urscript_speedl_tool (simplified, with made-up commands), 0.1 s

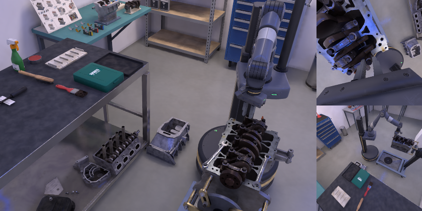R 413 850 1091, 0 100 0, -74 0 67, 21. Base. Camera 1864, 1 60 80, 100 -2 0

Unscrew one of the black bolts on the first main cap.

speedl(in_tool([0.001, -0.003, -0.005, 0.00, 0.00, 2.02]), a=5)
rq_move(207)
set_base([0.000, 0.000, 0.00])
